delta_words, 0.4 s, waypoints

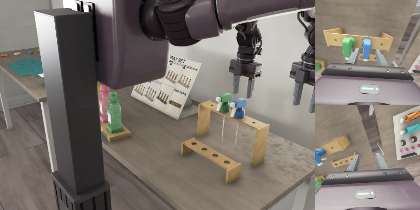R 442 368 848, -1 100 0, 40 0 -92, 50. L 320 419 1083, 0 100 0, 63 0 -78, 50. Base. Camera 679, 0 40 92, 100 0 0

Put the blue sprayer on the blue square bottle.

R right 0 tipaway 0 L left 2 down 1 away 2 B500500500
